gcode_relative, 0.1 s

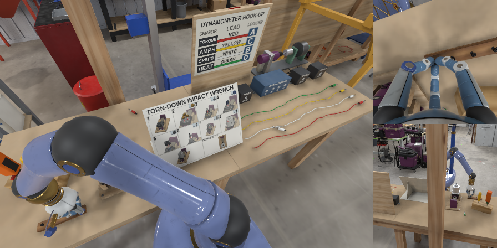R 330 425 28, 0 0 -100, 70 72 0, 5, tips 0 -9 147, 9 5 147, -10 6 146. Base. Camera 11 121 732, 59 -25 -77, -39 -92 0

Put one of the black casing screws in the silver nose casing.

G91 G1 X0.3 Y-0.6 Z1.2 A-0.1 B-0.2 C0.0 S0.0
